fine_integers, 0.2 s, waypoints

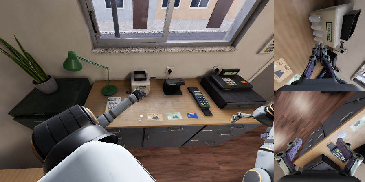R 641 -216 261, 0 0 -100, 0 100 0, 106. L 548 406 151, 64 37 -68, 57 37 73, 1. Camera 114 56 743, 51 48 -71, 68 -73 0
64117,-21612,26072,13,-31407,39,10595,54821,40587,15121,12321,22326,9560,146

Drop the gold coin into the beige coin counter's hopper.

64123,-21612,26066,9,-31407,33,10600,59640,45024,19258,12884,22902,9258,0
